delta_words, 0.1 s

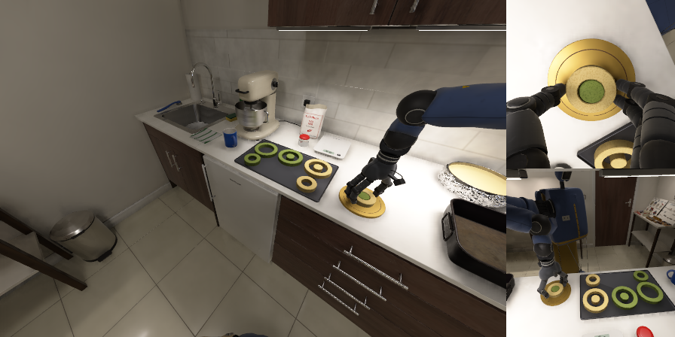R 445 520 454, 0 100 -1, -98 0 -17, 84, tips 0 -54 177, 15 53 178, -15 53 178. Camera 557, 0 64 77, 100 1 0

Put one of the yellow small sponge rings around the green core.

R right 0 open 9t500494500i500506500m500506500
